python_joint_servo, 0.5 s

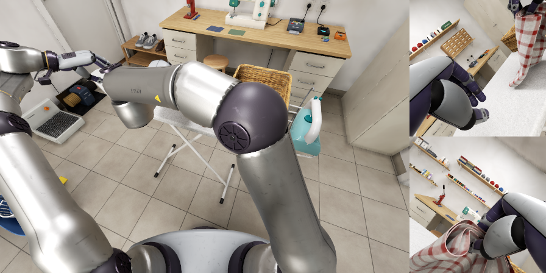R joints -54 48 76 82 -68 -76, 567 133 1081, 66 -13 -74, 72 -14 68, 0, tips 19 42 138, 23 60 139, 6 58 139, -12 55 134. L joints 31 44 48 -132 -78 78, 639 388 1045, 30 -34 -89, -47 75 -45, 12, tips 17 -37 137, 24 -66 138, 6 -66 138, -13 -67 134. Camera 44 -1 1436, 61 0 -79, -1 -100 0
right.servo_j([-0.939, 0.840, 1.328, 1.437, -1.192, -1.320])
right.gripper.move(0.000)
right.move_thumb(0.019, 0.042, 0.138)
right.move_index(0.023, 0.060, 0.139)
right.move_middle(0.006, 0.058, 0.139)
right.move_ring(-0.012, 0.055, 0.134)
left.servo_j([0.541, 0.774, 0.833, -2.299, -1.369, 1.356])
left.gripper.move(0.012)
left.move_thumb(0.017, -0.037, 0.137)
left.move_index(0.024, -0.066, 0.138)
left.move_middle(0.006, -0.066, 0.138)
left.move_ring(-0.013, -0.067, 0.134)

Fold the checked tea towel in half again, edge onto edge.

right.servo_j([-0.818, 0.819, 1.072, 1.513, -1.001, -1.620])
right.move_thumb(0.022, 0.088, 0.113)
right.move_index(0.021, 0.032, 0.125)
right.move_middle(0.005, 0.043, 0.130)
right.move_ring(-0.012, 0.053, 0.134)
left.move_index(0.024, -0.066, 0.137)
left.move_middle(0.005, -0.066, 0.138)
left.move_ring(-0.013, -0.067, 0.133)
